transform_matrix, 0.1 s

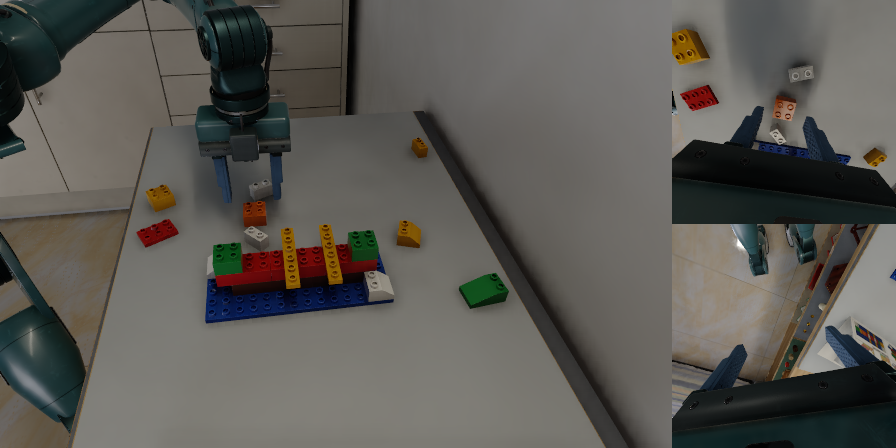R 351 -34 285, 0 0 -100, 0 100 0, 110. L 232 460 62, 0 0 -100, 57 82 0, 56. Base. Camera 691 183 463, -54 52 -66, 68 73 2
right matrix: -1.000 0.001 0.000 0.351 0.001 1.000 0.001 -0.034 0.000 0.001 -1.000 0.285; gripper: 0.110
left matrix: -0.818 0.575 -0.001 0.232 0.575 0.818 -0.003 0.460 -0.001 -0.003 -1.000 0.062; gripper: 0.056
base: 0.000 0.000 0.000

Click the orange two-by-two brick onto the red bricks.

left matrix: -0.823 0.568 0.000 0.232 0.568 0.823 -0.003 0.460 -0.001 -0.002 -1.000 0.049
